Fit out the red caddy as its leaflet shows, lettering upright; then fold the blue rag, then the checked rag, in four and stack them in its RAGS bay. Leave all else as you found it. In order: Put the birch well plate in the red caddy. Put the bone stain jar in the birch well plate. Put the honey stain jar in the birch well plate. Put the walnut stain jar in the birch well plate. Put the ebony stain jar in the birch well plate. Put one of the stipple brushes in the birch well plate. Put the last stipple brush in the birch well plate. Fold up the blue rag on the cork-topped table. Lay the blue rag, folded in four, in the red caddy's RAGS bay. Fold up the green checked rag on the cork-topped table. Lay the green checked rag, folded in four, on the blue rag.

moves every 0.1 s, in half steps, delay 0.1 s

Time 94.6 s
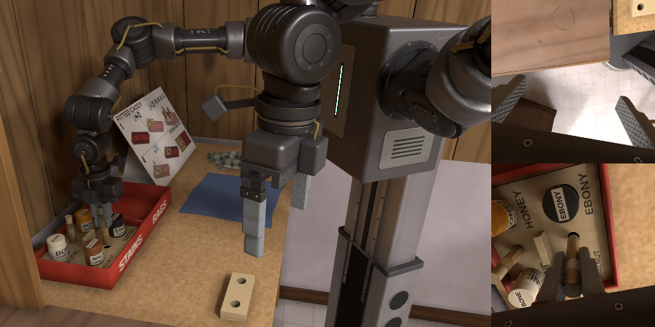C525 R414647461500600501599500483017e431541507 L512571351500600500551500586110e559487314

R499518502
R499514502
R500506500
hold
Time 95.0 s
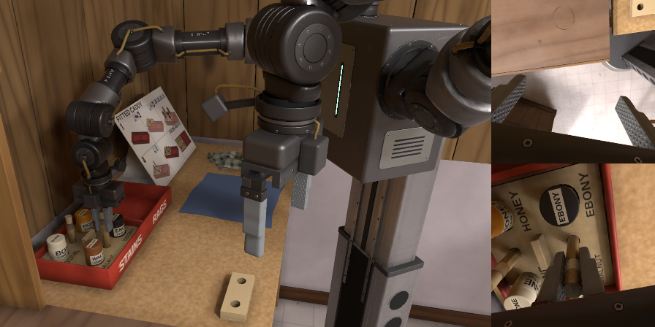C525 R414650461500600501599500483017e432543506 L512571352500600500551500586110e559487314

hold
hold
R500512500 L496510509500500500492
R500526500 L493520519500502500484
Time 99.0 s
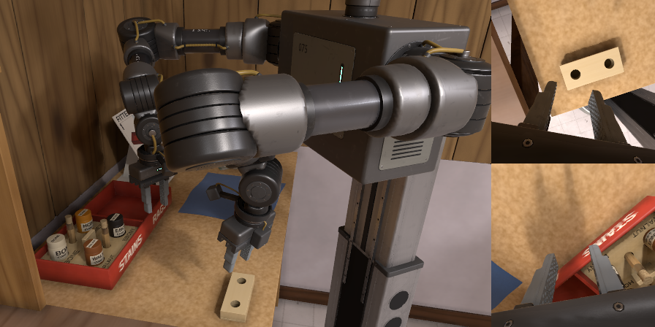C525 R447636466500600500435500424040e432542519 L499636414481597516565500576040e490538353

B495500487
B489500473
R502498505500500500500 L503498503499502502500 B483501459
L504498506 B478501447
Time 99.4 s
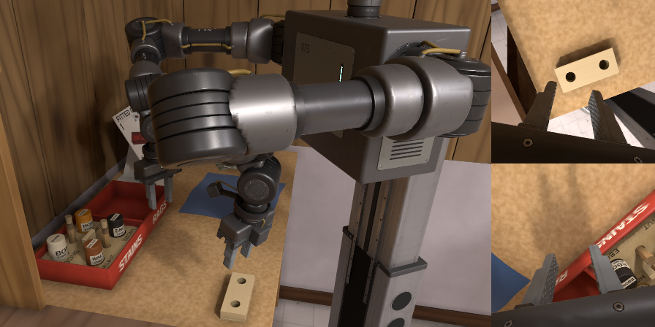C525 R450636473500600500431500428040e436542525 L499636418482597517569500572040e488538356

L504498506 B474501438
R505498504 B471502432
L502500501 B470502426
B469502425
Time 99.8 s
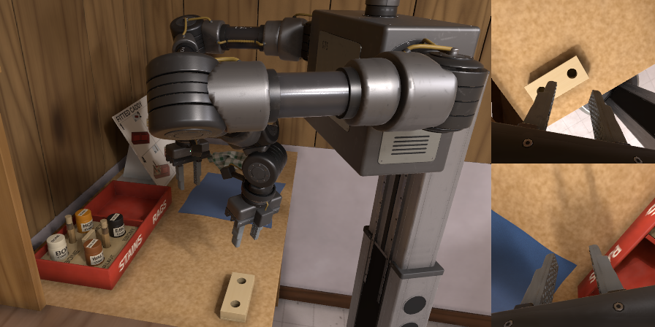C525 R466636500500600500418500442040e460541551 L504636436485597520582500557040e481539375

R500500500 B469502427
B471502432
B475502439
B478501449
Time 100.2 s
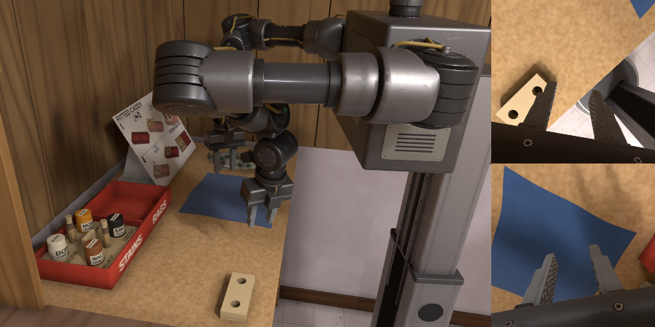C525 R490636525500600500408500461040e495542576 L513636454490597523592501538040e478539400

R496500494 B483501462
B489501474
L497500497 B495500488
R494502498 L495500496 B501500492
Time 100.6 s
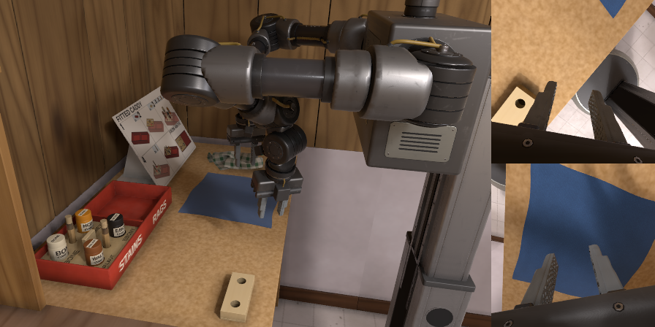C525 R504636534500600500404500471040e518542586 L519636462492597524596501528040e478539415

B509500482
B516500465
R498502506 L498502506 B521499450
B525499439
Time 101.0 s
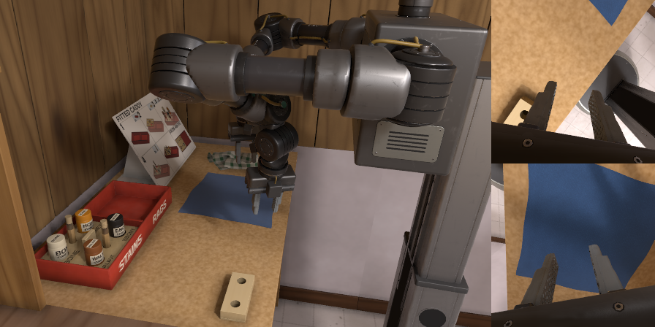C525 R504636541500600501402500478040e521542591 L514636467494597525598500522040e473538422

B529499432
R503500503 B530498429
L500500500 B530498427
B528499435
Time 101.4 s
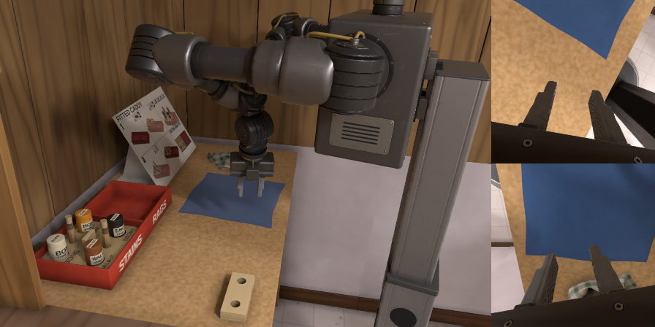C525 R511636563500600500400500499040e537542607 L505636489499597525600500501040e456539451

L503498499 B525499442
B520499452
R501498496 B514499466
B508500482
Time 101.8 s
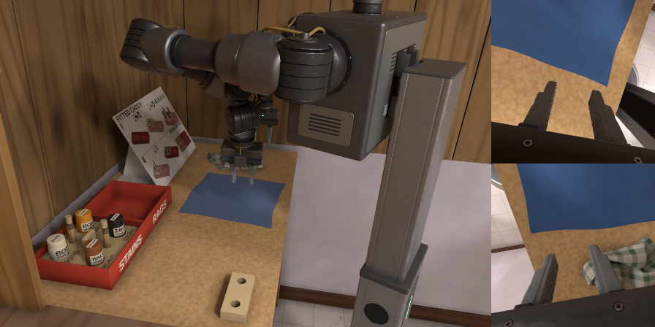C525 R518636579500600500401500515040e553542619 L501636507503597524599500485040e446539479

L500498494
R498498493
hold
hold
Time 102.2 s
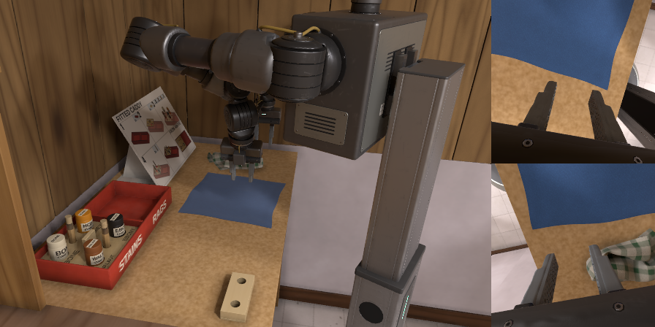C525 R519636580500600500401500517040e556542621 L501636508504597525599500483040e444538484

hold
hold
hold
hold
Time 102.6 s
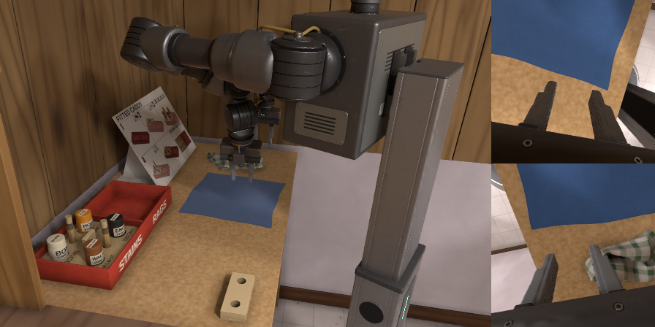C525 R519636581500600500401500516040e556542621 L501636509504597525599500483040e444538484

R515520489500502500500 L517522496496502500500
R530544482500504500500 L536546496489504502500
R547568477500506500500 L555568497481504504500
R555576474500506500500 L565576499479504505500
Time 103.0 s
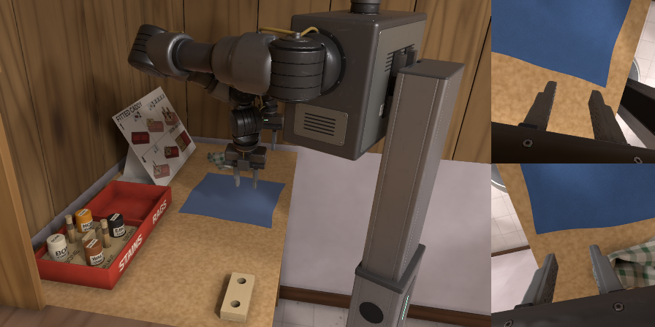C525 R523642578500600500402500518040e556545621 L505642508503598520598500482040e448543489

R561582469500506500500 L570582496479506505500e575584562
R557580468500506500500 L564582494479506505500e569600539
R544574474 L550576491484506503500e551604511
R531568480500504500500 L537570493489504502500e537592497
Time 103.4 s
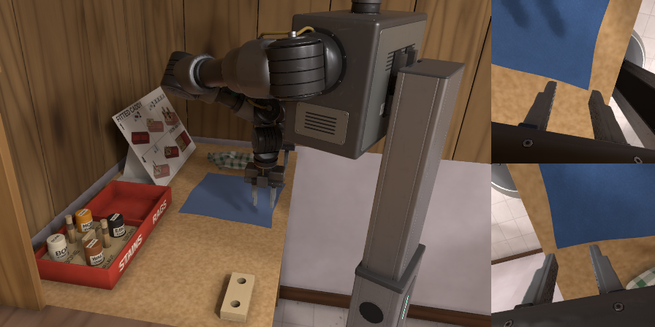C525 R535659572501600500403501522040e559560620 L519659507501600504597500478040e462560501

R514560490 L519560496
R505552498 L506552500497500501500
R502542501 L499542502
R500530500 L500530500e499534480
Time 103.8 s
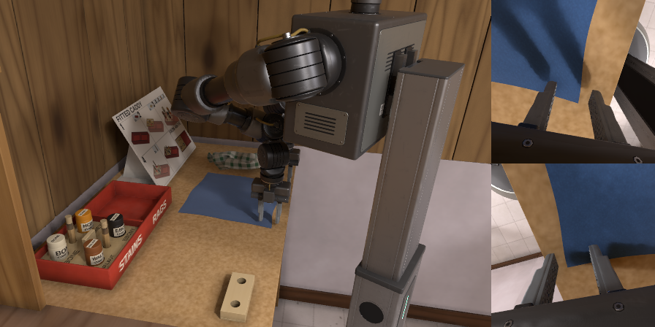C525 R537671570501600500403501524040e561570618 L522671507500600500597500477040e468574500

R501516498 L501516498
R501508498500500500488 L499510497501500498487
R498508499 L496508500
R493508502498500499476 L494508500499500497475
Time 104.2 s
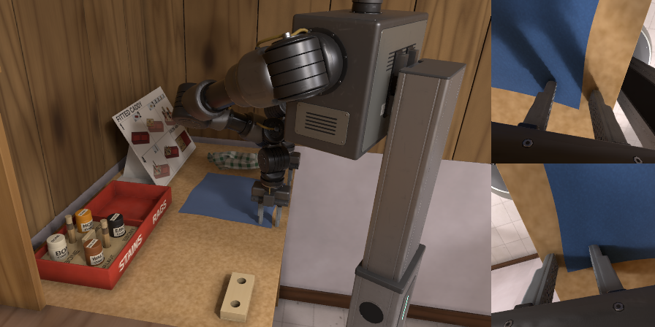C525 R537673570499600501403499524033e562572617 L522673507499600501597501476039e468578498

R495508502 L496508500
R497508501499500497492 L497508501499500497491
R495508502 L496508500499500497492
R497508503499500497495 L496510500499500497495
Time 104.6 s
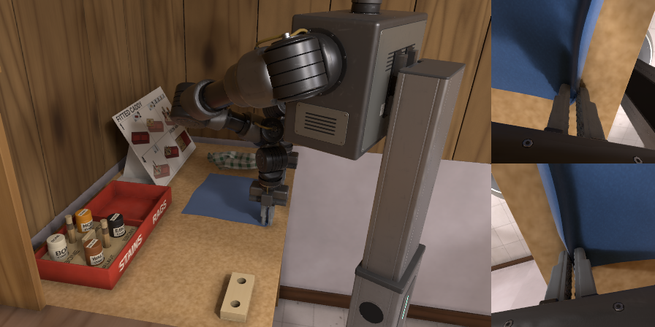C525 R536673570499600501403499524006e562572617 L521673507499600501597501476007e467578497

R495508502 L493510502
R495508502 L491508501
hold
R495508502
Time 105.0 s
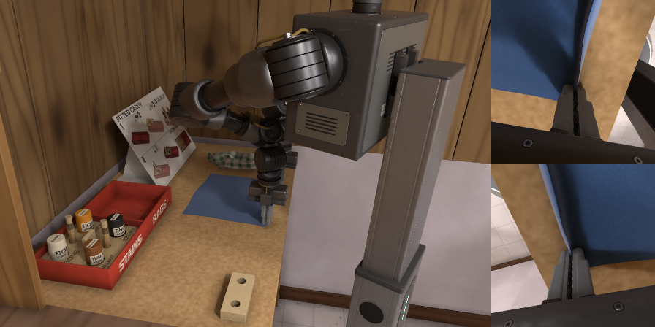C525 R535673570500600500403500524003e561572617 L520673507500600500597500476003e466577496

hold
hold
hold
R485486505e487482501 L484486503
R473462509 L472462506
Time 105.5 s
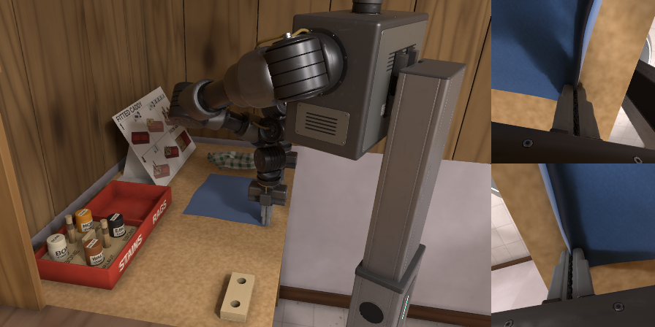C525 R535673570500600500403500524003e561572617 L520673507500600500597500476002e466577496

R459438512 L458438510
R450426513 L449428511
R439428513 L439430513
R432440517 L432440517
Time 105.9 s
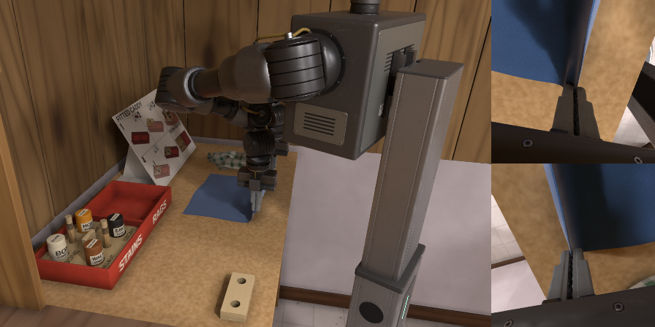C525 R526660573500600500403500524003e556563618 L511660510500600500597500476002e459567495

R421454522 L419454521
R414470525 L412470523
R407484525e452476473 L408486523
R410498524 L408498523
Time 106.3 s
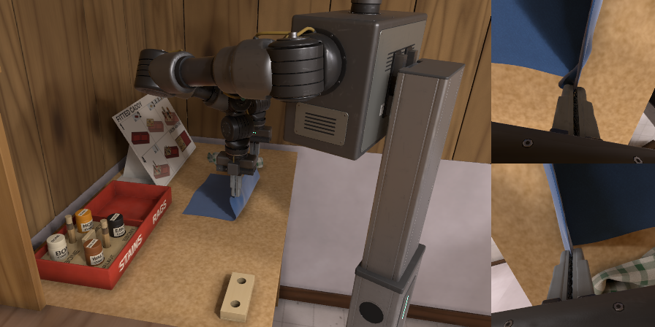C525 R509652577500600500403501524003e549555615 L494651514500600500597500476002e449556488

R412510523 L412512523
R419526521 L418526520e480500469
R426540521 L426540519e489512479
R435548520 L433548518e495520485
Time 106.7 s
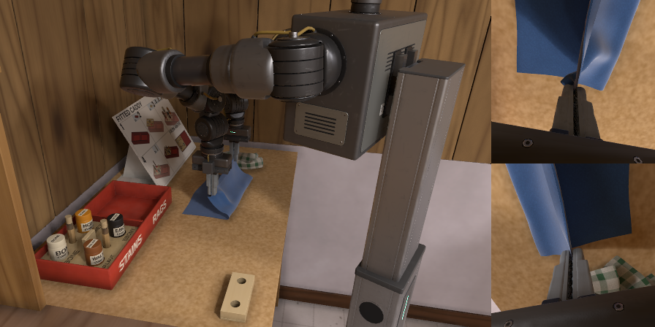C525 R492655582501600500403501524003e539554608 L476655518500600500597500476002e443553480

R447548516 L448550514
R460544510 L460544510
R472542506 L472540506
R481538506 L481538506
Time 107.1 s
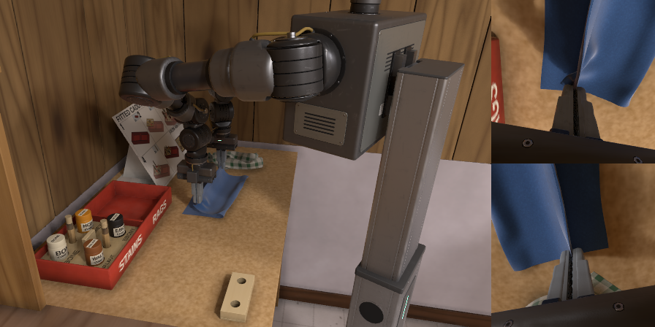C525 R481664585501600500403501524003e531561599 L466664521501600500597499476002e442558478

R485536505 L485538505
R487534506 L488536504
R492522503 L493522502
R496508500502500501523 L498508499502500501522
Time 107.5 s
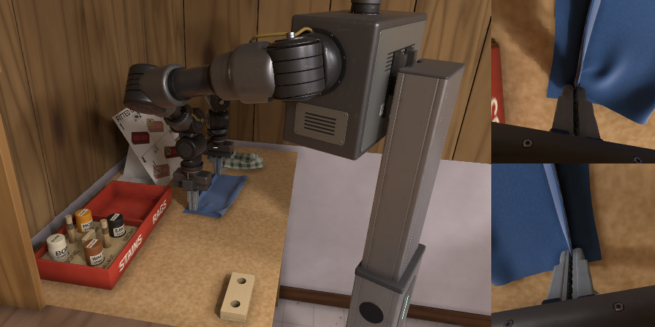C525 R478671586500600500403500524003e528567593 L462671522500600500597500476003e444563478

R500500500
R503500499500500500500
hold
R500500500
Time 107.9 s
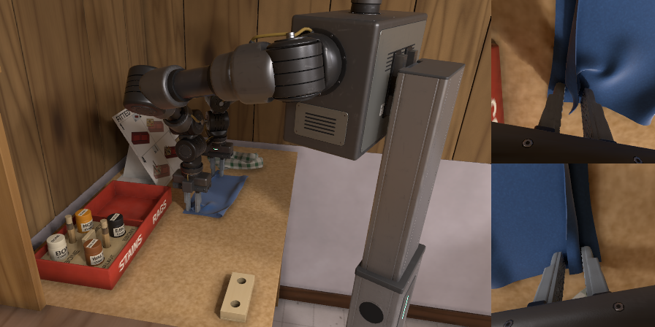C525 R478672586500600500403500524026e528567592 L462672522500600501597500476025e444564478

hold
R498496499 L500498500
R493482502 L493480502
R489464502 L486458503
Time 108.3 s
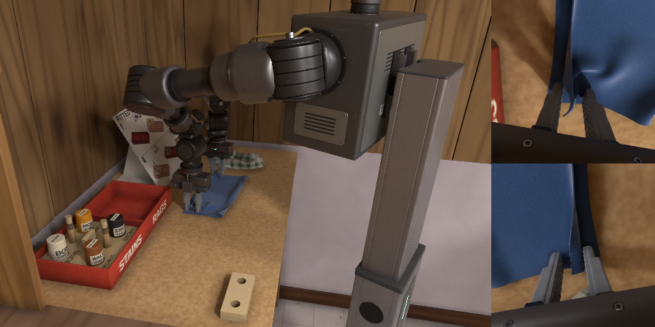C525 R478671586500600500403500524026e528567592 L462671522500600501597500476025e444564478

R488448504 L486436503
R492440499500502500500 L491426501500498500503
R500438489499510502500 L498426495502486501500
R510446474496520505503e518464532 L503436493506470502506
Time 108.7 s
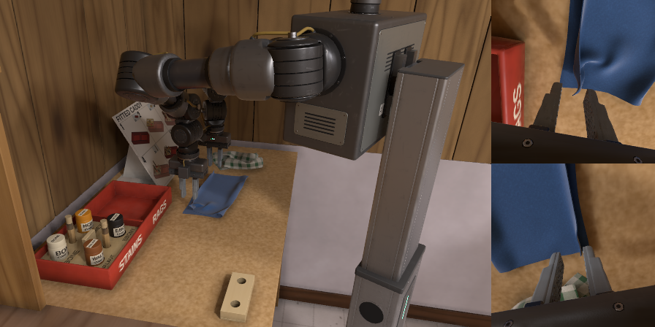C525 R475661586500600500403500525026e527561594 L460658523500600501597501478028e441555476

R519458462493532508500e528482538 L504456491509452505500
R525468452490542509503e536498539 L502472494511440506506
R529480445488550510500e543514540 L501482496512434507500
R528488442487554512503e546520537 L501482498512434507506
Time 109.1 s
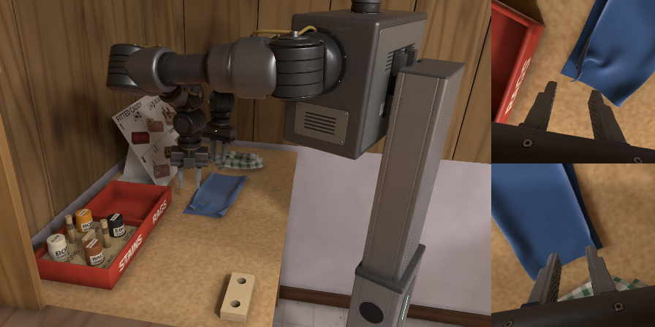C525 R479652577493600496412496548031e533557602 L460650521495600507599504514040e438550471

R530494439486556514500 L500484494512434507500
R530492437486558514500 L501482492512432507506
R533492435486558514500 L501482492514432508500
R532492439489556513505 L501480492514434508505e506484517
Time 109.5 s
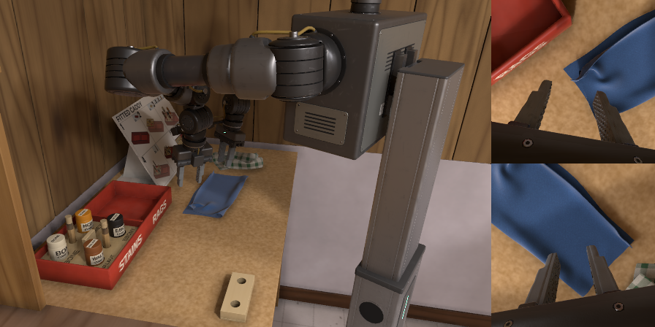C525 R486650565481598492439494579034e541562608 L460646520485598511581505558052e437551469

R531492441489554513500 L502480490512434507500e510462531
R529492445487550512500 L502480490512434507503e513456539
R525494456490542509500 L501484492509446505500e514466535
R519496467493532506500 L500488494507460505500e514470531
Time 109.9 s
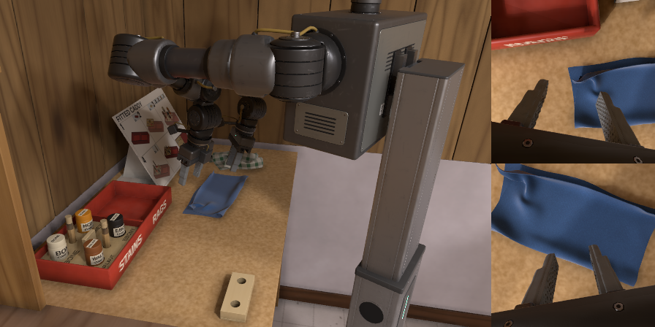C525 R492649553469595493473498596039e545569608 L461642518475596512546501589060e439546474

R508498479496518505500 L500494496504478501500e508478518
R504500491497506501504 L499498497502492501500
hold
hold
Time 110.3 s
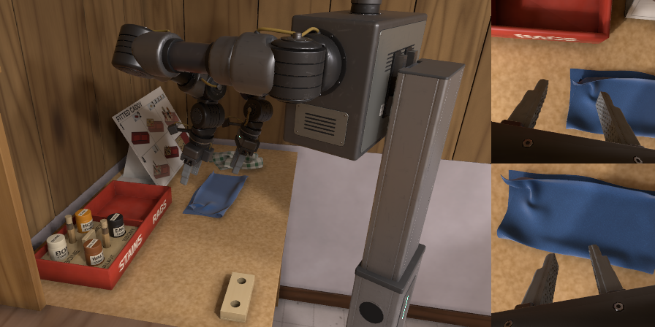C525 R494648549466594495484500599039e544571607 L460641517472595510533499594060e441541478

hold
R500500500500500500497 L502500501
hold
hold
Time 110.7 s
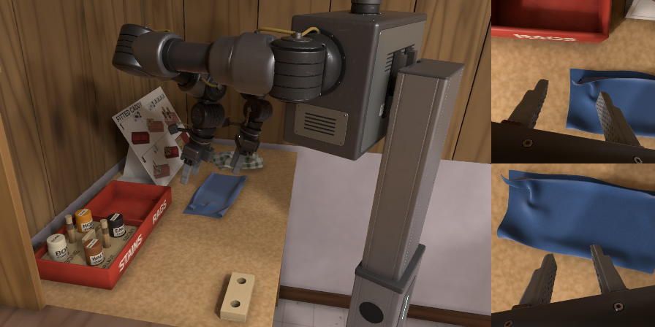C525 R494648550466594495484500599041e544571607 L461641517472595510534500594060e441541478

R500500500
hold
R501502496500500500504 L502504501499498497500
R503508475 L512522507497496490500
R506514451502500501510 L524544516496494481497
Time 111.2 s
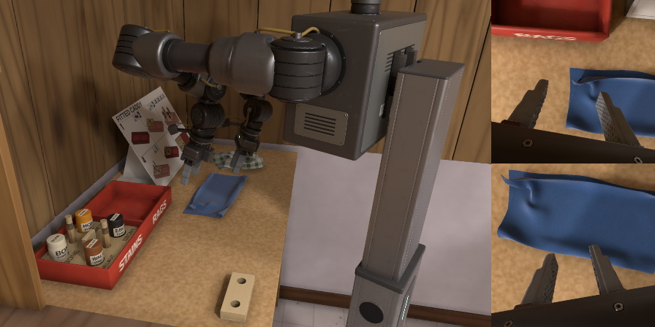C525 R494648549466594495484500599042e544571607 L461641518473596510533500594060e441542478

R507522426504500501500 L536568522496492471507
R508526411504500500506e434514426 L540578526496490466500
R507528408504500500500e432512419 L535578522497490469500
R504528416e439506419 L527570519497492475500
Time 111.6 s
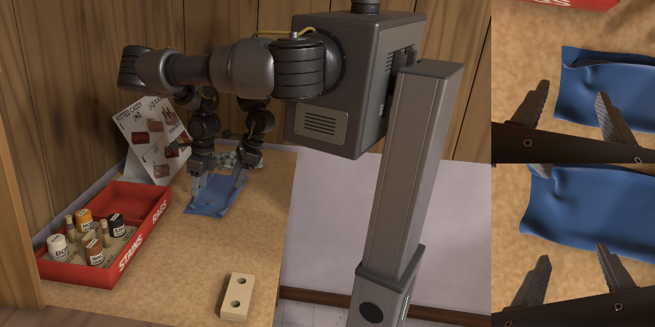C525 R495653533466594497484498599056e535575596 L468655522492600505527497596057e442552478

R501532430502500501500e458516431 L515564510499496487500
R493530446 L502556505
R486528465 L491546501
R479520477 L482530502
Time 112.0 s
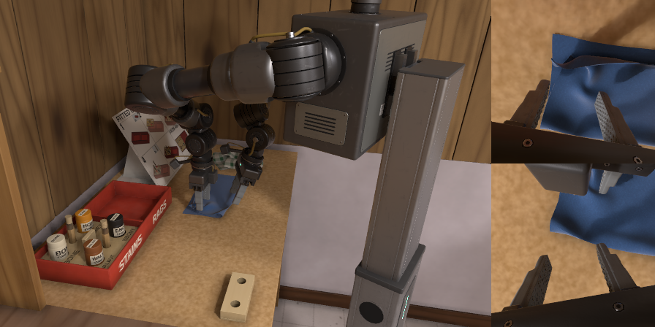C525 R495660520466594498484496599056e526578582 L470668524501600503524497597057e444563478

R473514488 L476516502
R472510494 L473504498
R472508496 L470500499
R474508496 L470500499
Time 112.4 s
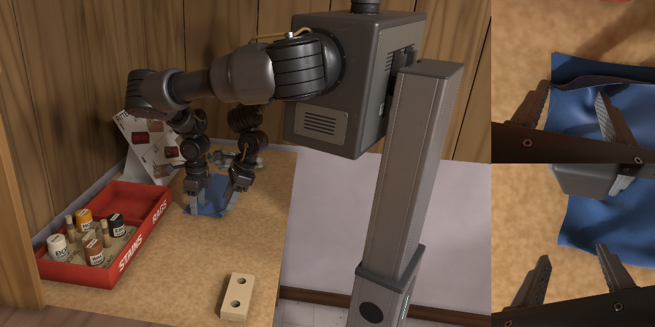C525 R489663518466594498484496599056e525581578 L465671524501600504524496597057e444566477

R474508496 L470500499
R475508497 L472500500
R484506498 L483500500
R494502500
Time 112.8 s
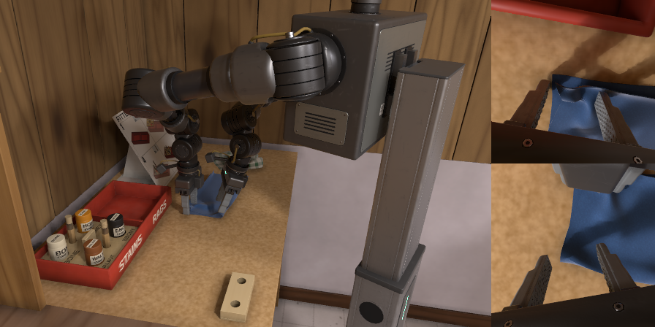C525 R484664517466594498484496599056e524581576 L459671524501600504524496597057e443565476

hold
hold
hold
R500516500 L502504501
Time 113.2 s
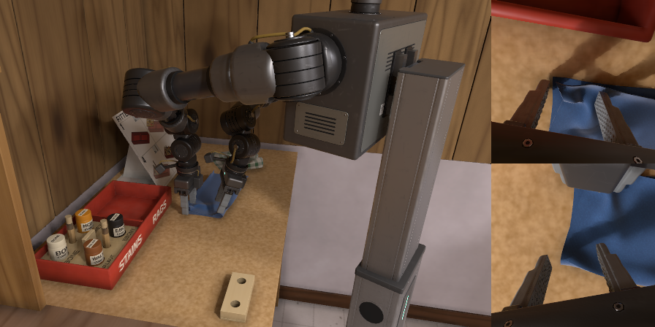C525 R483664517466594498484496599056e524581576 L459671524500600504524496597057e443565475

R500532500 L503508499
R502534501 L503510499
R502528501e505510498 L503508499
R502524501 L503508499
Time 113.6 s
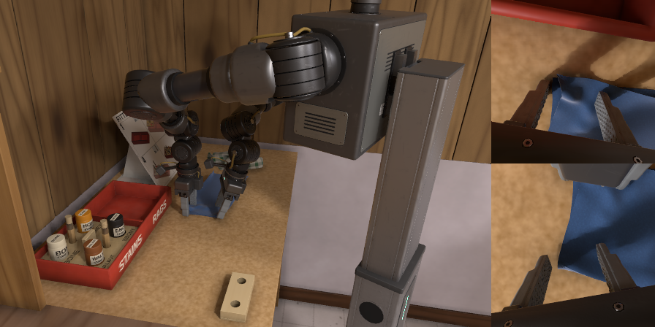C525 R483670517466594498484496599056e525584575 L459673524500600504524496597057e444566476

R500520500 L504510500
R500512500
R499512502500500500488 L504510500501500498487
L504510501
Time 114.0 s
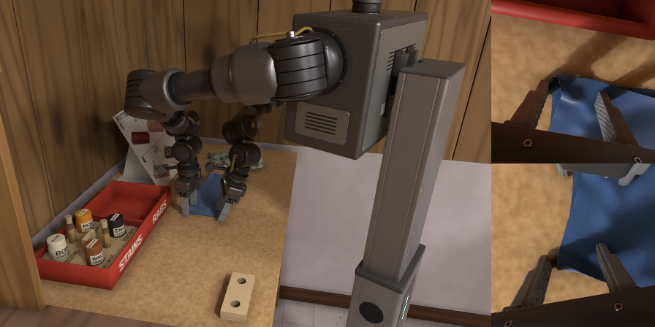C525 R483672517465594497484497599056e526585575 L459673524500600504524497597057e444566476

R499512504503500499476 L505510504499500497474
R499512508
R498512510501500498490 L499512502498498499490
R498512510499500497490 L499512502499498497490
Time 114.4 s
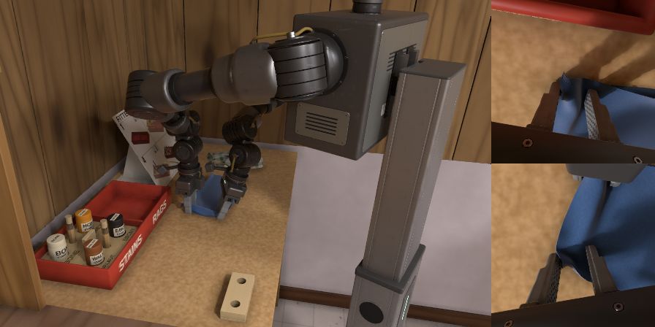C525 R483672517465594499484496599027e526585575 L460673525500600504524496597024e444566476

R499512508499500497490 L497512501498500499490
R500512506498500499490 L499512502498500499490
R499512504498500499491 L498512499498500499494
R500512504499500497493 L497512501498500499494
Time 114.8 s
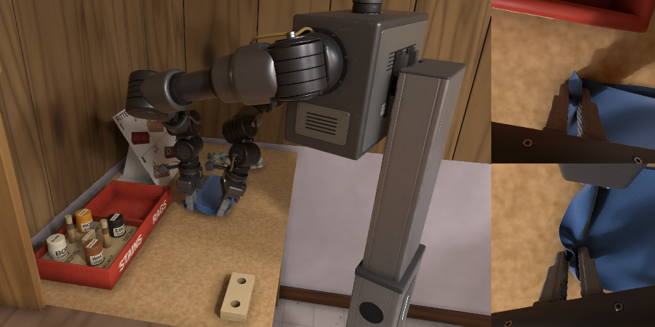C525 R483672519465593498484496599009e526585576 L461673526501600504524496597006e444566477

R500512504499500497495
hold
hold
L497512501498500499490
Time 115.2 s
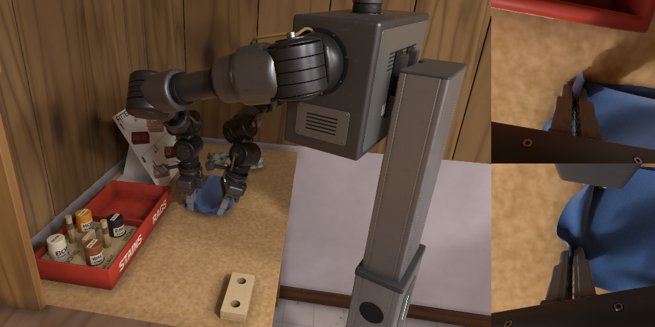C525 R483672519464593498484496599005e527585577 L461673526501600504524496597005e445566477

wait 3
R499510502 L497510503
L497508503
R499506502 L497506503
R500500504501500498490 L499500504e500492504
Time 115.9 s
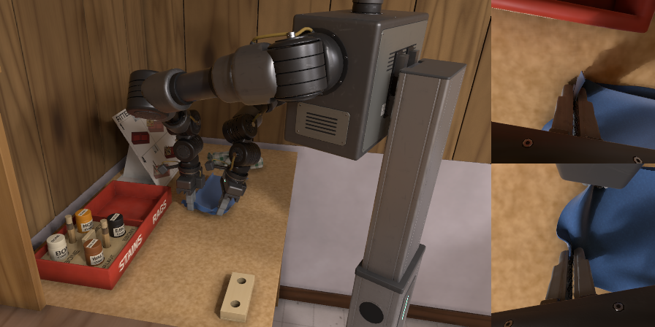C525 R483672519465594498484496599005e527585577 L461673526501600503524497597003e445566477

R501478509 L499478508e497478507
R503452516 L503450516e493464506
R507426520 L504426523e492448510
R509418522 L508418524
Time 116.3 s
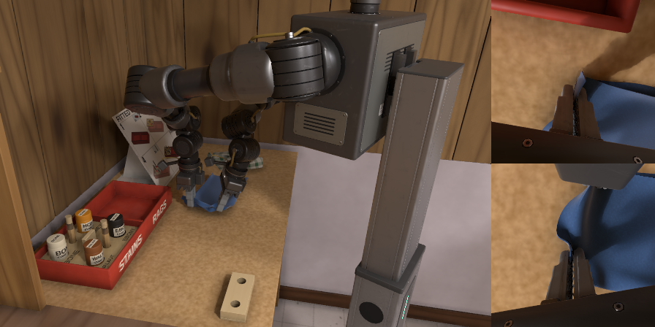C525 R483667521465594498484496599004e526582579 L460668528501600503524496597003e444562478

R507426520 L507426522500500500500
R504446517e490456515 L503444514
R501472509 L499470508
R499490502 L499488504
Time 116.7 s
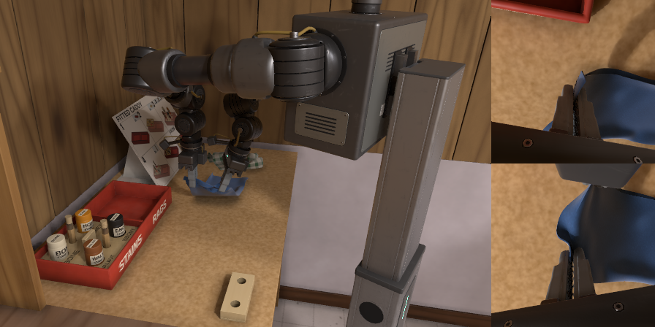C525 R485652525465594498484496599004e524572583 L462653532501600504524496597003e443552480

hold
L500500500
R502500501
hold
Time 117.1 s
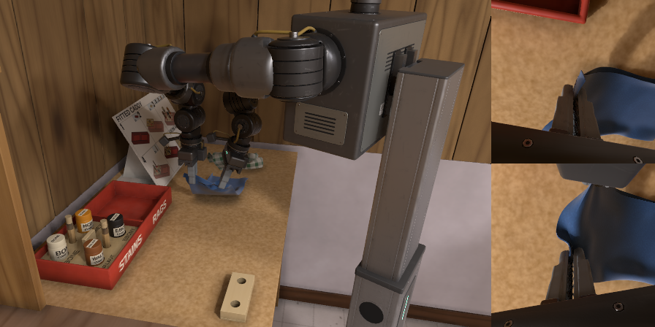C525 R484651525465594498484496599004e523571584 L462652532501600504524496597003e443551481

hold
hold
R500474500497500501500 L498472499506500502500
R497442501497500503500e488448515 L496442499514498503500
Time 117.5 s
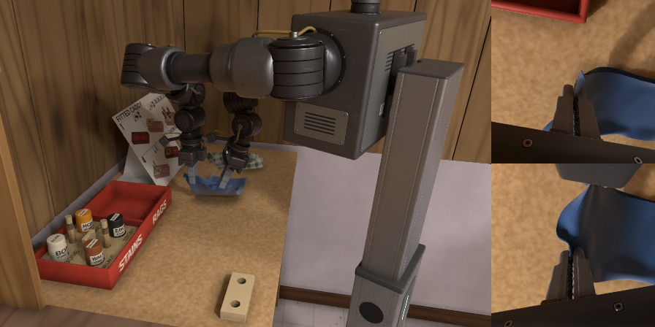C525 R484651525465594498484496599004e523571584 L462652532501600504524496597003e443551481

R495412502496500505500e479410516 L493412497522498504500
R493398502495500507500e478382513 L491396496524498505500
R489390500495500507500e484382513 L486386497522498504500
R485388501495498507500e493390512 L484386496518498503500
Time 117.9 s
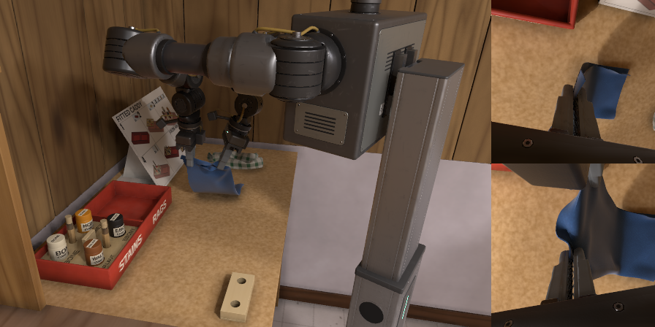C525 R483632526461592495484499599004e520555587 L460633532497598519523482596003e437541471

R480388503496498505500e497388503 L479386499514498503500
R475388503498498506500e504384500 L475386499508498501500
R470390499498498506500 L470386499506498500500
R467394498500498506500 L465392495506498500500
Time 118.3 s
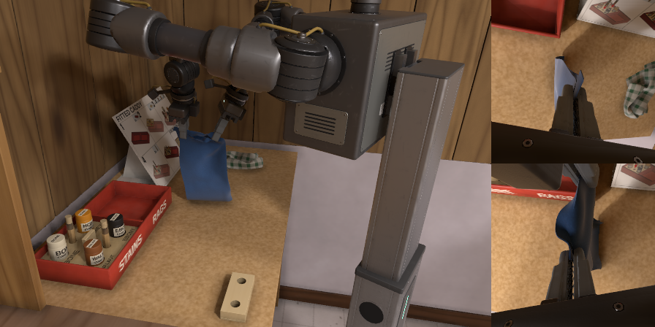C525 R478609526457590493483500598004e520531588 L455609531496596527522474594003e434526461

R452400497500498506500 L453398495506496500500e502436456
R439414498500496506500 L439412496506496500500
R426438498498496506500 L427436496
R418458497 L418458497502498501500
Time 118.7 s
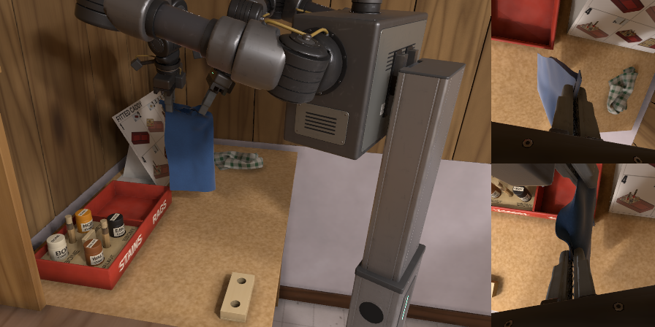C525 R468589525453588491480500598004e522517587 L445589530495595531520470593003e434513452

R412478497499498504500 L412478497
R407490497 L408490495500496500500
R410498496499498504500 L408498495
R410498496 L408498495
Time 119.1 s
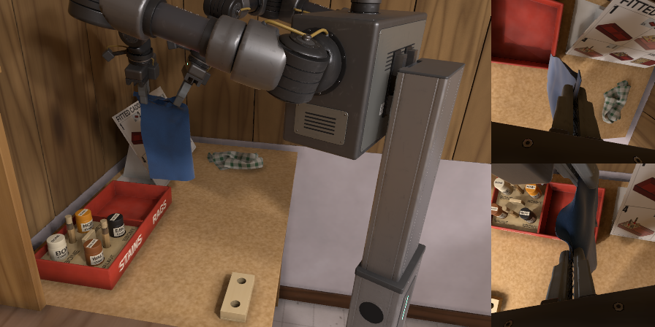C525 R450585525452587490479500598004e519516582 L427585529495595531518470594003e433512447

R409500498500498506500 L408498495501498503500
R413500497 L412500495
R424502497 L422500496
R443502498499500502500 L441500497500498500500
